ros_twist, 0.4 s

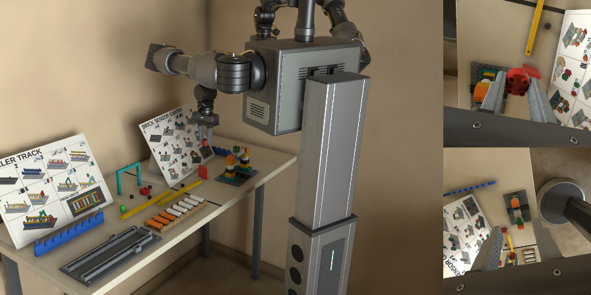R 521 -200 503, 0 0 -100, -91 -41 0, 41. L 484 112 210, 0 0 -100, 93 36 0, 30. Base. Camera -1031 999 855, 79 -50 -36, -53 -85 2

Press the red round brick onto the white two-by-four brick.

right_twist: {linear: {x: 0.000, y: -0.001, z: 0.000}, angular: {x: 0.00, y: 0.00, z: 0.00}}
right_gripper: {position: 0.041}
left_twist: {linear: {x: 0.022, y: -0.243, z: -0.028}, angular: {x: -0.01, y: -0.01, z: 0.07}}
left_gripper: {position: 0.000}
cmd_vel: {linear: {x: 0.000, y: 0.000}, angular: {z: 0.000}}
